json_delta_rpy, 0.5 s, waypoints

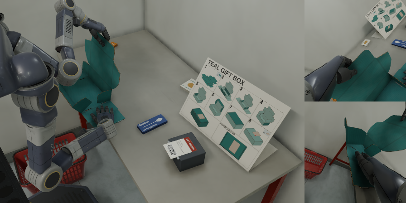R 361 -8 758, 13 28 -95, 40 86 31, 30, tips 56 104 74, 27 144 97, 4 154 101, -18 145 97, -40 123 85. L 506 192 1065, 3 -4 -100, -94 35 -4, 0, tips 17 -62 119, 20 -75 125, 3 -67 127, -13 -67 121, -27 -85 110. Base. Camera -60 -914 1774, 47 59 -66, 78 -62 0

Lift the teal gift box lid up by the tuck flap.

{"right": {"position": {"x": -1.0, "y": -0.2, "z": -4.2}, "rotation": {"roll": -1.7, "pitch": 1.1, "yaw": 0.3}, "grip": 0.29, "thumb": {"thumb_x": 0.8, "thumb_y": 0.4, "thumb_z": 0.1}, "index": {"index_x": 0.0, "index_y": -0.4, "index_z": 0.4}, "middle": {"middle_x": 1.0, "middle_y": -4.5, "middle_z": 1.8}, "ring": {"ring_x": 0.0, "ring_y": -0.3, "ring_z": 0.3}, "little": {"little_x": 0.1, "little_y": 0.0, "little_z": -0.4}}, "left": {"position": {"x": -18.2, "y": 2.2, "z": -1.6}, "rotation": {"roll": 0.8, "pitch": 2.1, "yaw": -0.1}, "thumb": {"thumb_x": 1.3, "thumb_y": -24.0, "thumb_z": -17.0}, "index": {"index_x": 0.0, "index_y": 7.9, "index_z": -1.0}, "middle": {"middle_x": 2.4, "middle_y": 29.7, "middle_z": -16.2}, "ring": {"ring_x": 0.3, "ring_y": 0.5, "ring_z": -0.2}, "little": {"little_x": -0.4, "little_y": -3.5, "little_z": -0.9}}, "base": {"forward": 0.1, "left": 0.0, "turn_left": 0.0}}
